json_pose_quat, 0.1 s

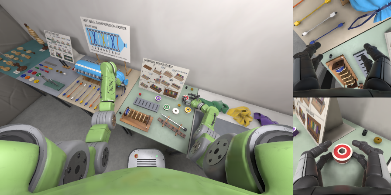R 609 -380 38, 81 41 -42, 46 -89 0, 51, tips 18 -33 147, 18 33 146, -18 35 147, -18 -35 147. L 586 243 169, 7 6 -100, 60 -80 0, 110, tips 18 63 147, 18 -63 147, -18 -62 147, -18 63 147. Base. Head 0 57. Camera 104 -1 823, 54 0 -84, 0 -100 0
{"right": {"position": [0.609, -0.380, 0.038], "rotation": [0.125, -0.820, -0.198, -0.522], "gripper": 0.051, "thumb": [0.018, -0.033, 0.147], "index": [0.018, 0.033, 0.146], "middle": [-0.018, 0.035, 0.147], "ring": [-0.018, -0.035, 0.147]}, "left": {"position": [0.586, 0.243, 0.169], "rotation": [0.015, -0.947, -0.318, -0.042], "gripper": 0.110, "thumb": [0.018, 0.063, 0.147], "index": [0.018, -0.063, 0.147], "middle": [-0.018, -0.062, 0.147], "ring": [-0.018, 0.063, 0.147]}, "base": [0.000, 0.000, 0.000], "head": [0.002, 0.999]}

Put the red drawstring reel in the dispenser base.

{"right": {"position": [0.600, -0.378, 0.057], "rotation": [0.125, -0.820, -0.199, -0.522], "thumb": [0.018, -0.034, 0.147], "index": [0.018, 0.034, 0.147], "middle": [-0.018, 0.031, 0.147], "ring": [-0.018, -0.031, 0.147]}, "head": [-0.001, 0.999]}
